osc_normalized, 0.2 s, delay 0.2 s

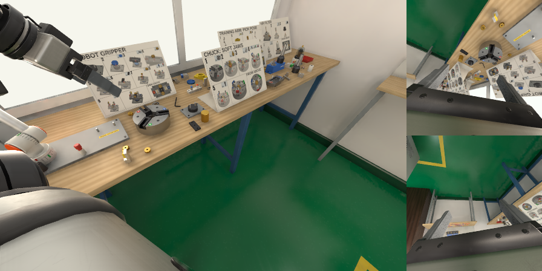R 279 -410 334, 57 0 -82, 0 100 0, 110. L 280 410 334, 57 0 -82, 0 100 0, 110. Base. Head 29 46. Camera 110 39 500, 61 34 -72, 48 -88 0

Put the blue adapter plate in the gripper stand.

[0.000, 0.000, 0.000, 0.000, 0.000, 0.000, -1.00, 0.000, 0.000, 0.000, 0.000, 0.000, 0.000, -1.00, 0.355, -0.005, -0.015, 0.000, 0.000]
